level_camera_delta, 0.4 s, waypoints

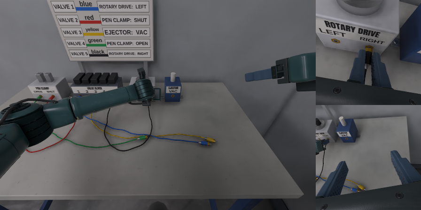R 271 166 338, -22 57 80, 96 -1 27, 75. L -43 384 550, 1 65 76, 100 0 -1, 12. Base. Head 0 38. Camera 1284, 0 62 79, 100 0 0

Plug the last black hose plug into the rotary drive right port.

R500501501500500500500 L500501509501500500488
